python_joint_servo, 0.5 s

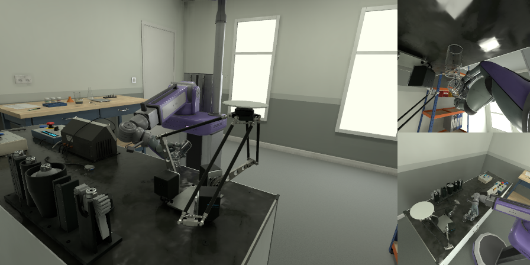R joints -10 77 51 66 -103 100, 474 299 100, -21 95 22, -50 9 -86, 33, tips 14 19 122, 24 66 123, 7 68 123, -8 29 64, -17 31 56. Torso joints 680. Camera 1115 765 400, -82 -50 -27, -53 85 4
arm.servo_j([-0.181, 1.339, 0.051, 1.147, -1.801, 1.740])
arm.gripper.move(0.033)
arm.move_thumb(0.014, 0.019, 0.122)
arm.move_index(0.024, 0.066, 0.123)
arm.move_middle(0.007, 0.068, 0.123)
arm.move_ring(-0.008, 0.029, 0.064)
arm.move_little(-0.017, 0.031, 0.056)
torso.move(0.680)

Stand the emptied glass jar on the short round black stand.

arm.servo_j([-0.170, 1.303, 0.047, 1.262, -1.789, 1.887])
arm.gripper.move(0.018)
arm.move_thumb(0.018, 0.053, 0.110)
arm.move_index(0.021, 0.048, 0.118)
arm.move_middle(0.006, 0.050, 0.116)
arm.move_ring(-0.008, 0.029, 0.063)
arm.move_little(-0.017, 0.031, 0.057)
